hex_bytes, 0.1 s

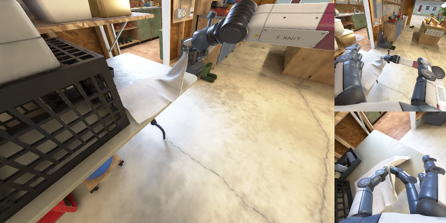R 94 167 558, -41 50 76, 90 34 27, 0, tips 0 -10 145, 23 78 145, 0 3 147, -23 77 145. L 33 -233 137, 30 21 93, 95 0 -31, 126, tips 0 76 145, 23 -74 147, 0 -74 147, -23 -74 147. Head -7 46. Camera 1127, 0 72 70, 100 0 0

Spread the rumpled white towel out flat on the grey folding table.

7BE71E7A47FF7EF767FFF800800800800800800800800800800800800800800800800800800000800800800800800800800800800800800800800800
